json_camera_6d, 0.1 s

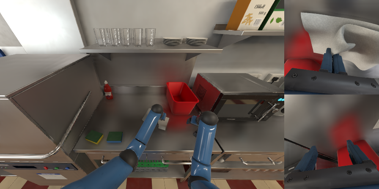R 379 217 688, 16 42 89, -91 -29 30, 79. L 157 202 803, 27 46 85, -88 -25 41, 7. Camera 664, 0 -82 -58
{"right": {"position": [0.379, 0.217, 0.688], "rotation": [-0.384, 0.860, -0.336, -0.909, -0.289, 0.300], "gripper": 0.079}, "left": {"position": [0.157, 0.202, 0.803], "rotation": [-0.398, 0.852, -0.339, -0.878, -0.247, 0.410], "gripper": 0.007}}

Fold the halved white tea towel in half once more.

{"right": {"position": [0.379, 0.217, 0.688], "rotation": [-0.384, 0.860, -0.336, -0.909, -0.289, 0.301], "gripper": 0.079}, "left": {"position": [0.157, 0.202, 0.804], "rotation": [-0.399, 0.852, -0.339, -0.878, -0.248, 0.410], "gripper": 0.022}}
